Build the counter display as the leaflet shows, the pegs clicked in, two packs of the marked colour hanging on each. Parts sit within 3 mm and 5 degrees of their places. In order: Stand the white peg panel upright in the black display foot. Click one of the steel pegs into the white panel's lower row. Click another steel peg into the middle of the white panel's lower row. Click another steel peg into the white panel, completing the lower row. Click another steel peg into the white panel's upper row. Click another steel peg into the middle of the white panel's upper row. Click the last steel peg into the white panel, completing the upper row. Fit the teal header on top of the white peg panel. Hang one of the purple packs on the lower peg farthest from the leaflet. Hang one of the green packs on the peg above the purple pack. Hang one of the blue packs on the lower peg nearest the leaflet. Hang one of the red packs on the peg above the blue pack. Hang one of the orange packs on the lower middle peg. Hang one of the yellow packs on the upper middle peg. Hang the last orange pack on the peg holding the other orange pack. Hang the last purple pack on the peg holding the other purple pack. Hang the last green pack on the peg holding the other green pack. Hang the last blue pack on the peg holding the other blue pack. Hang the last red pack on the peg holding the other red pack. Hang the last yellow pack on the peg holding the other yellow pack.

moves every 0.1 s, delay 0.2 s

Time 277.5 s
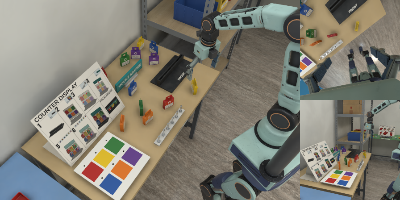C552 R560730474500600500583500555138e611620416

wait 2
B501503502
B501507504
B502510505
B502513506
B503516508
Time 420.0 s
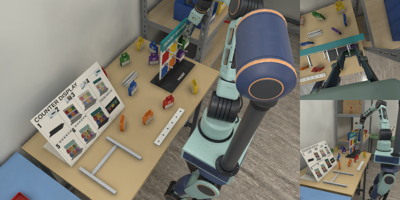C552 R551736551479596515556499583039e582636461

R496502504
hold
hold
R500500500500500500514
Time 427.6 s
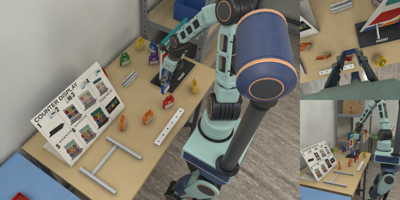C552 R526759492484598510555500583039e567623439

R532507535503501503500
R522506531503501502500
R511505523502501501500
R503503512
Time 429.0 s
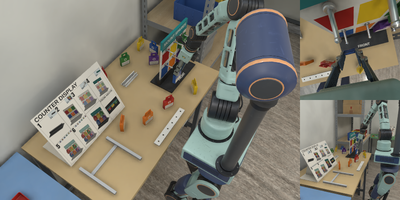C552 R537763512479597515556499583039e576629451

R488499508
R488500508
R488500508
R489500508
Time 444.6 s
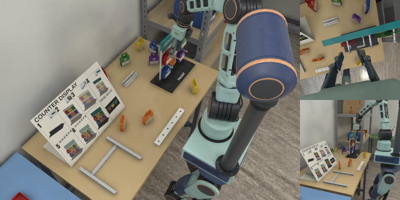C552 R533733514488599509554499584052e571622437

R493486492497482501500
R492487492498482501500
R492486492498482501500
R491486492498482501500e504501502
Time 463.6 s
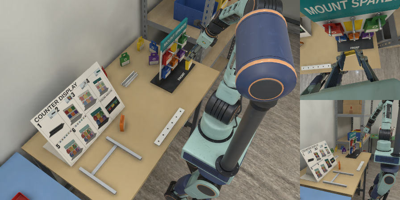C552 R554740520463590522548499587039e587624436

R494496510
R499498503501501501500
R500500500
hold
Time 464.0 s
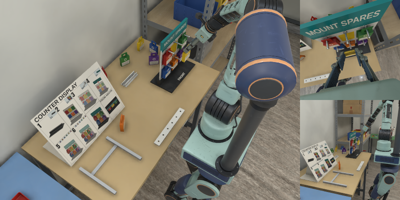C552 R552736527460587528556499583039e587624437

hold
hold
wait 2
R492499505
R485499510
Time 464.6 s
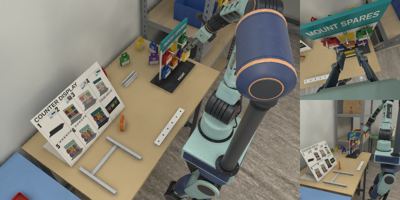C552 R552737526460587528556499583039e587624437

R483499512
R485499511
R487499509
R488500508
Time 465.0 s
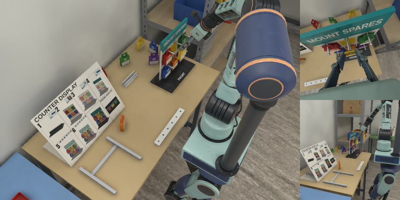C552 R546736531460587528556499583039e586625440

R489500507
R489500507
R491501507
R492502506
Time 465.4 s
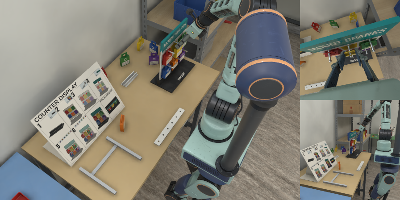C552 R540736534460587528556499583039e585626444

hold
hold
R500500500
hold
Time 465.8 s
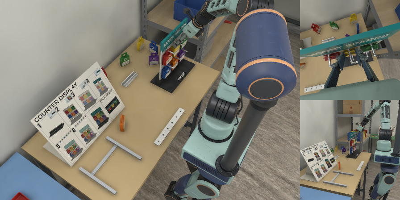C552 R538737536460587528556499583039e584627446

R500500500500500500514
R500500500500500500513
R500500500
hold
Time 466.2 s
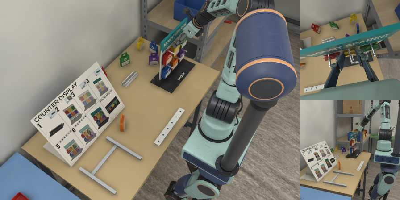C552 R538737536460587528556499583052e584627446

hold
hold
R512495492
R522489484
R521478484499499499500
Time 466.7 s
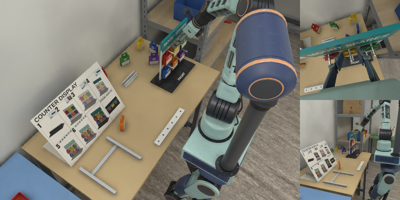C552 R540736535460587528556499583052e584627444

R511468491498497497500
R496460501497496495500
R484455508497495494504
R478454511497495494500
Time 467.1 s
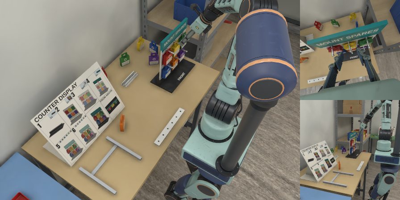C552 R545725530462589526554499584052e583623436

R475454510497495494500e494502509
R468459505497494494500
R463469499497493494500
R456484488498492495500
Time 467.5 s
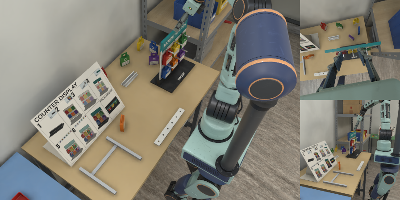C552 R536705534469593520548498588056e578622437

R454501479498493495500
R457515473498494496500
R461524471499495497500
R466527471499495498500
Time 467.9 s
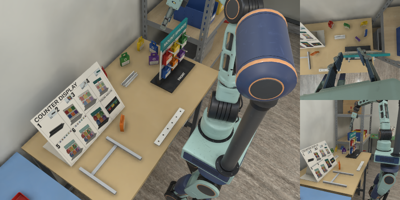C552 R515702526476596512537497593056e571623440

R467529470499495498500
R467530470499496498500
R467529470499496499500
R469529469500495499500
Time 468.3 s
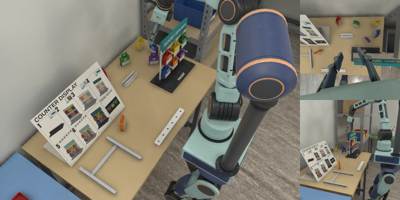C552 R500715513478597510530497595056e566623439

R470530467500495498500
R472529465499496498500e490504506
R474529464499496498500
R477529462499495499500
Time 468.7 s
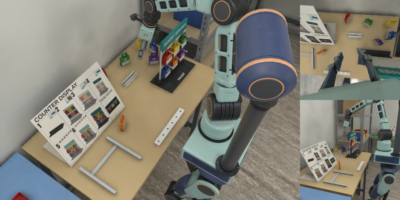C552 R489726501480598508524497597056e562624440

R478529460499495499500
R481528459499496499500
R484528458499496498500
R486527457499496499500
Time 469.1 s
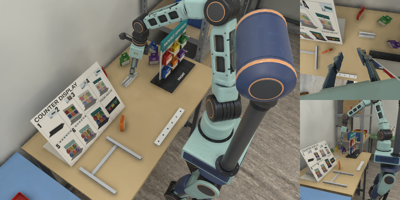C552 R478741482482598505517498598056e555626442

R487527455499495499500
R489527455499495499500
R490526455499496499500
R490526456499496499500
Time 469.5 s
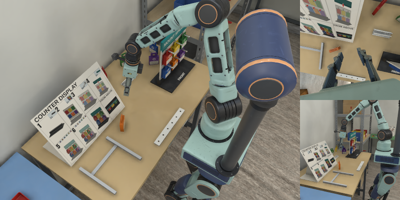C552 R472753463484599503510498599056e547627442

R490524459499496499500
R492520466499497499500e480507500
R495514476500498499500e486505500
R497507488500498500500e493503499
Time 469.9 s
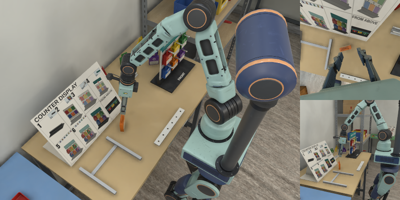C552 R468763446486599502505499600056e537630440

R499502496
hold
hold
R499509500
